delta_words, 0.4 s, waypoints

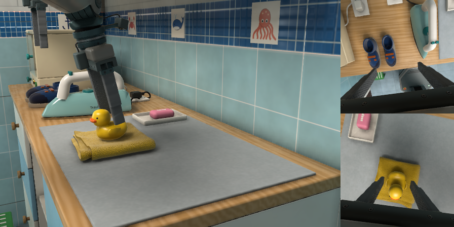R -140 208 818, 19 98 10, 48 0 -88, 82. L -443 66 1247, 0 100 0, 45 0 -89, 128. Camera 287, 0 25 97, 100 1 0

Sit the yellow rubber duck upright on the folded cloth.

R left 40 up 78 near 20 tipaway 0 L right 0 tipaway 0
